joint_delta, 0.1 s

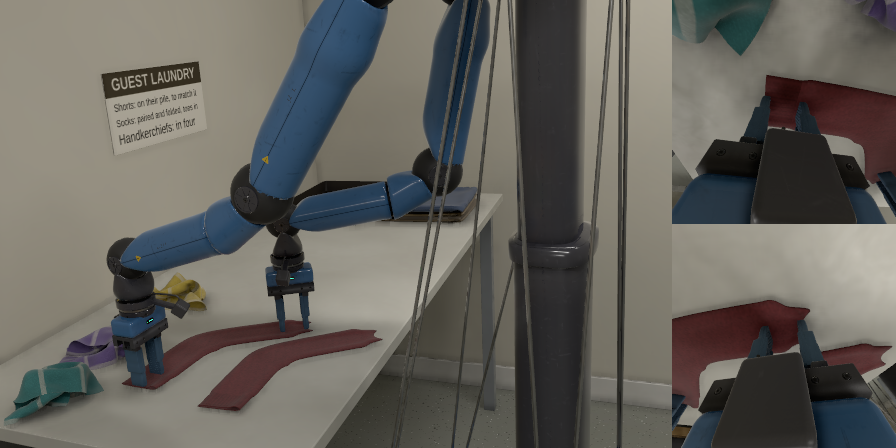R joints -24 4 79 0 -82 80, 419 -62 15, 0 0 -100, -82 -57 0, 38. L joints 1 26 46 0 -73 1, 568 220 16, 0 0 -100, 3 -100 1, 39. Torso joints 833. Base. Camera -318 1105 601, 45 -85 -27, -89 -45 -8

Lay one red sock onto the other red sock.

R500502496500502500499 L500507482500511500500 B500500500
